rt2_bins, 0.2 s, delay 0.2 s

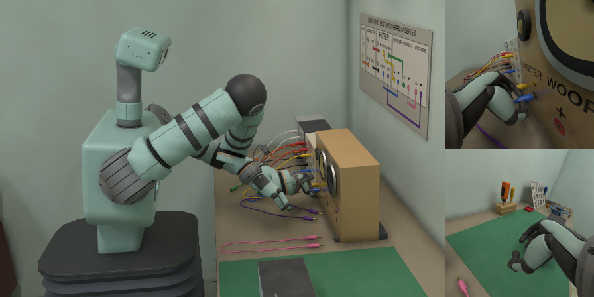R 430 -63 973, 52 6 -85, 26 -96 9, 12, tips 14 23 90, 14 56 92, 5 37 62. L 566 300 845, 66 21 -72, 6 -97 -23, 2, tips 13 -26 91, 16 -45 93, 6 -37 53. Base. Camera 288 -1239 1562, -1 94 -33, 100 -2 -9

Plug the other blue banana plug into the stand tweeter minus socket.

0 128 128 128 128 128 128 218 128 128 128 128 128 128 128 128 128 131 128 127 128 128 128 255 128 128 128 128 128 128 128 128 128 128 128 128
